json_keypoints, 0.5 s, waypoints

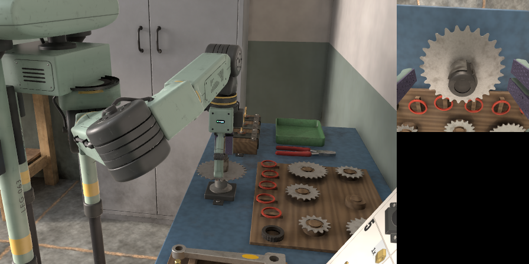R 502 96 68, 0 0 -100, -19 98 0, 120. Base. Camera 733 -738 459, -31 89 -34, 95 32 0
{"arm": {"points": [502.2, 96.0, 188.1, 515.3, 27.4, 68.0, 489.0, 164.9, 68.2]}, "base": [0.0, 0.0, 0.000]}

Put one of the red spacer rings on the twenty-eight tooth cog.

{"arm": {"points": [506.3, 96.9, 231.6, 519.3, 28.3, 111.5, 493.0, 165.8, 111.7]}, "base": [-0.1, -0.1, 0.000]}
